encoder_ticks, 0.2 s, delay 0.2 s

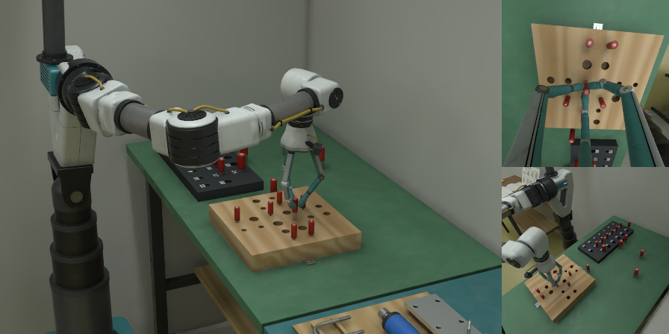R joints 111 78 -105 100 -86 93 48, 457 -417 951, -3 0 -100, -89 45 3, 8, tips 0 -9 198, 10 6 199, -10 5 199. Torso joints 317. Base. Camera -356 -1986 1819, 37 84 -40, 91 -41 0
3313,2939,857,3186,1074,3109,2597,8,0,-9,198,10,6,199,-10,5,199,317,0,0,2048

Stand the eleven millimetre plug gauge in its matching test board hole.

3295,2940,851,3188,1066,3088,2598,0,0,0,195,-8,-2,191,8,-1,191,317,0,0,2048
